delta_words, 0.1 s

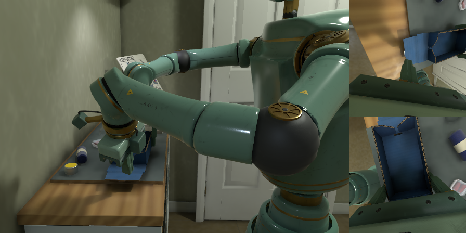R -114 306 814, -1 93 -38, -100 0 2, 95. L -103 283 589, 1 91 42, 36 -40 85, 0. Base. Camera 349, 0 26 96, 100 -1 0

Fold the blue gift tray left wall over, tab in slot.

R away 3 tipaway 0 close 6 L down 2 near 3 ccw 6 tipright 3 B500500500
